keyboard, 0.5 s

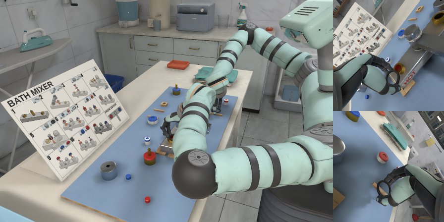R 206 545 955, 0 100 0, 40 0 92, 37, tips 13 14 104, 20 63 106, 5 63 105. L 15 500 697, 0 100 0, 85 0 -53, 37, tips 13 -13 105, 20 -62 105, 6 -63 105. Base. Camera 587, -1 50 87, 100 3 0

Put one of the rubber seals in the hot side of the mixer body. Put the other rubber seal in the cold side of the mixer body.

R> x15 L> a8 f4 w24 q16 x15
